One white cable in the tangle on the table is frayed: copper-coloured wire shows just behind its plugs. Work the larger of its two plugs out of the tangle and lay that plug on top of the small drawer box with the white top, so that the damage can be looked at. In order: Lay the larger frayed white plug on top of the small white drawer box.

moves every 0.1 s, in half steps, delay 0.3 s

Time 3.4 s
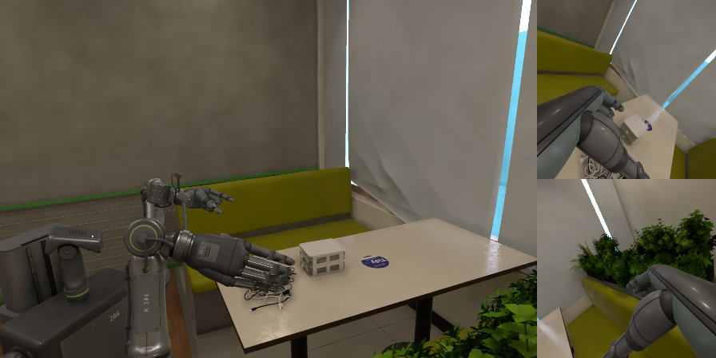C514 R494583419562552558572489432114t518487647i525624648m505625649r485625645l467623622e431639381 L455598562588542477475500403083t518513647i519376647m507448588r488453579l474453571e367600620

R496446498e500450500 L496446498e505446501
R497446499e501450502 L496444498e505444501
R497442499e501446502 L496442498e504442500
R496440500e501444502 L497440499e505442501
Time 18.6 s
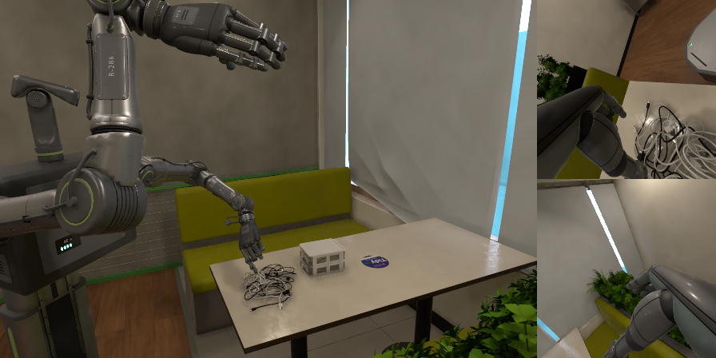C514 R494481419562552558572489432114t518487647i525624648m505625649r485625645l467623622e431537380 L483662557541591492519500598058t518498648i518397649m507448588r488453579l474453571e408586638

L488534496t500490487i502508488
L488534496t501490482i502508494
L486534497t501491486i501509498
L486534497t501491493i500505500
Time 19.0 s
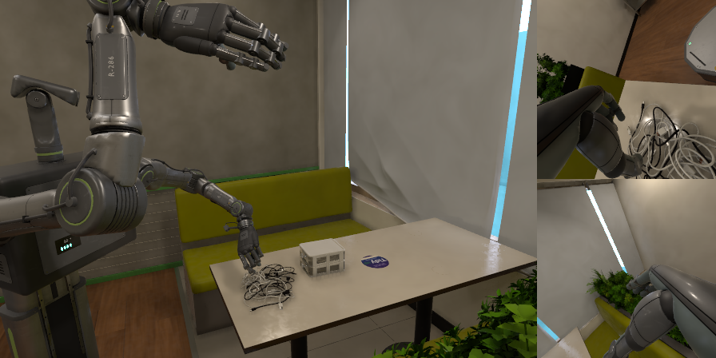C514 R494481419562552558572489432114t518487647i525624648m505625649r485625645l467623622e431537380 L481668556541591492518500598036t519484642i519412631m507448588r488453579l474453571e405595636

L487532498t501491498i501505500
L487530498t501492500
L487526498t500496500i500502500
L490518499t499500499i500506498m500500499r500499498l501500499
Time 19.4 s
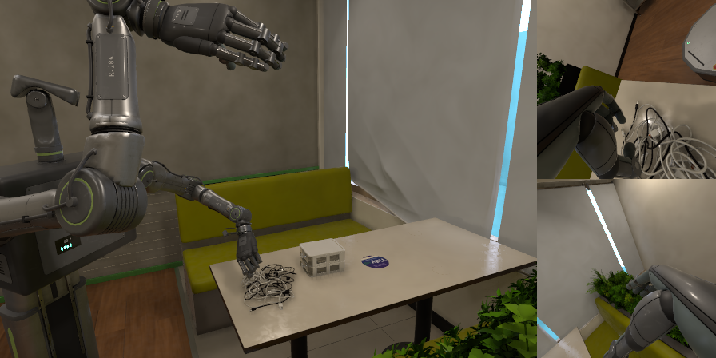C514 R494481419562552558572489432114t518487647i525624648m505625649r485625645l467623622e431537380 L480674556541591492518500598020t520472628i520420630m507448588r488453579l474453571e401602634

Lt500503500i499500500m500499500r500499500l501500500
Lt501499500m500500501
Lt501495499i501503499m500500499r500500499l500500499
Lt501488496i502511495m500500496r500500496l500500497
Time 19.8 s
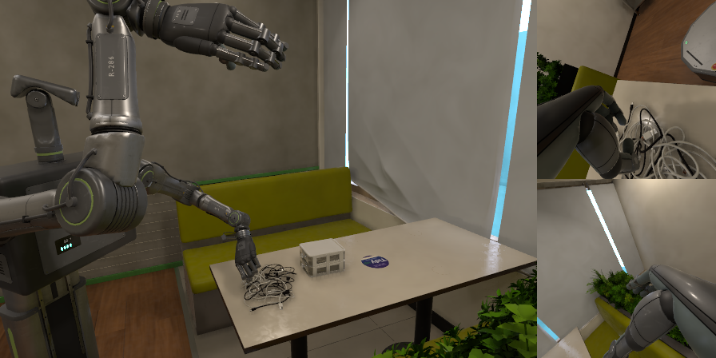C514 R494481419562552558572489432114t518487647i525624648m505625649r485625645l467623622e431537380 L478678556541591492518500598016t520470628i521423629m507448588r488452578l475453571e399606633

Lt500499500i500499500m500500501r500500501l500500501
L499506498m500500502r500500502l500500502
L502522496
L506540499
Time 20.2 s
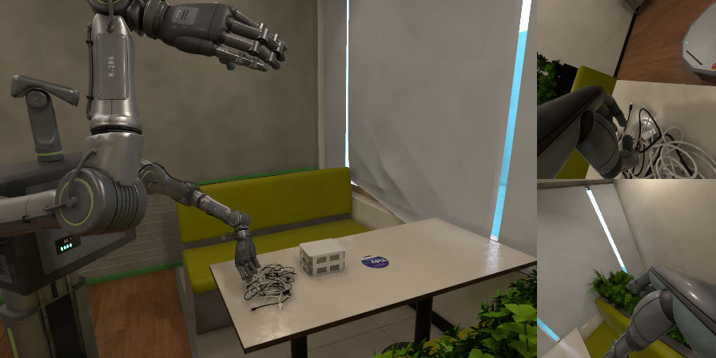C514 R495481419562552558572489432114t518487647i525624648m505625649r485625645l467623622e431537380 L478678556541591492518500598008t521463626i521426628m507448587r488452578l475453570e399607633

L511554498
L510556501
L508548498
L505538497
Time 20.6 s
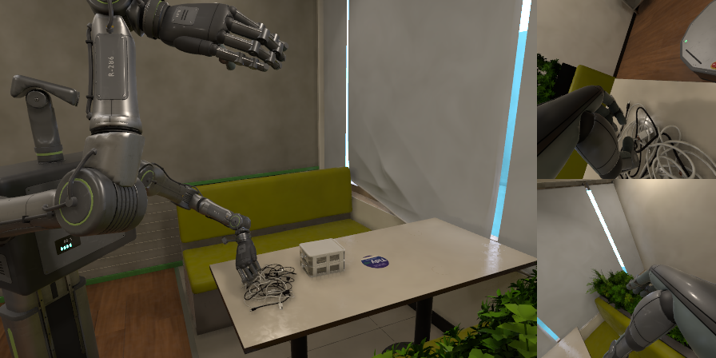C514 R494481419562552558572489432114t518487647i525624648m505625649r485625645l467623622e431537380 L480684556541591492518500598013t521466628i521422629m507448588r488452579l474453571e398613629

L502534496
L503530498
L502528499t500501501
L502522499
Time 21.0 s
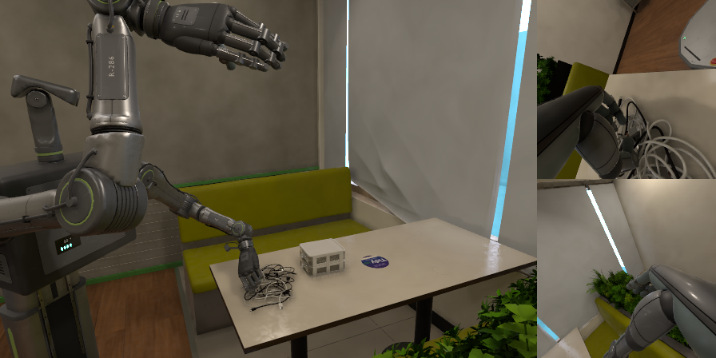C514 R495481419562552558572489432114t518487647i525624648m505625649r485625645l467623622e431537380 L481690556541591492518500598013t521466628i521422629m507448588r488452579l474453571e396621625

hold
Li499499501
hold
hold
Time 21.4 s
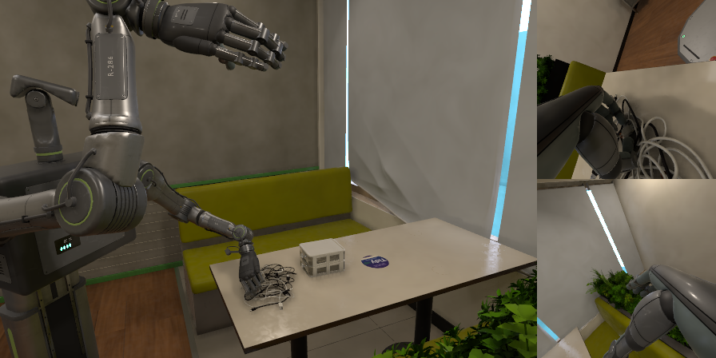C514 R494481419562552558572489432114t518487647i525624648m505625649r485625645l467623622e431537380 L481694555541591492518500598013t520466627i521423629m507448588r488452579l474453571e396624622

Li499499502
hold
Lt501497501i500502501
R497498499 Lt501496501i501505501
